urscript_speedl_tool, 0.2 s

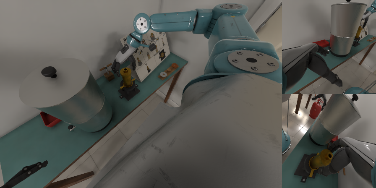R -79 380 383, 0 100 1, -89 0 -46, 73, tips 15 3 124, 22 91 126, 4 90 125. L -307 417 -74, 58 75 33, 50 0 -87, 96, tips 15 12 123, 21 -106 124, 4 -106 125. Base. Camera 569, 0 85 53, 100 0 0

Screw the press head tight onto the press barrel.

speedl(in_tool([0.000, 0.001, -0.003, -0.04, 0.02, -1.93]), a=5) # right
rq_move(61) # right
set_thumb([0.000, 0.000, 0.000]) # right
set_index([0.000, 0.000, 0.000]) # right
set_middle([0.000, 0.000, 0.000]) # right
speedl(in_tool([0.000, 0.000, 0.000, 0.00, 0.00, 0.00]), a=5) # left
rq_move(0) # left
set_thumb([0.000, 0.000, 0.000]) # left
set_index([0.000, 0.000, 0.000]) # left
set_middle([0.000, 0.000, 0.000]) # left
set_base([0.000, 0.000, 0.00])
